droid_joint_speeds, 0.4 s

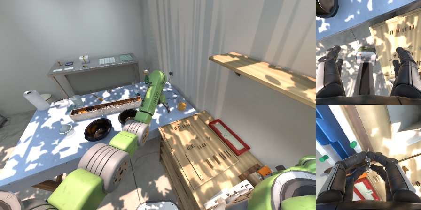R joints 74 -11 60 63 121 147 -41, 198 -597 150, 0 0 -100, 3 100 0, 0, tips 19 -11 146, 18 4 145, -18 11 146, -18 -4 145. L joints -23 67 -12 63 107 162 -140, 635 -38 293, 0 0 -100, 0 -100 0, 126, tips 18 74 147, 18 -74 147, -18 -74 147, -18 74 147. Torso joints 832. Base. Camera 116 -7 834, 73 -4 -68, -6 -100 0

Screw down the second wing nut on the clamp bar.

[0.01, -0.07, 0.20, -0.09, -0.03, 0.05, -0.41, 0.96, 0.001, -0.012, 0.003, 0.000, 0.010, 0.001, 0.000, 0.021, 0.003, 0.000, -0.010, 0.001, 0.00, -0.01, 0.00, 0.01, -0.02, 0.02, -0.02, 0.00, 0.000, 0.000, 0.000, 0.000, 0.000, 0.000, 0.000, 0.000, 0.000, 0.000, 0.000, 0.000, 0.000, 0.000, 0.000, 0.000]
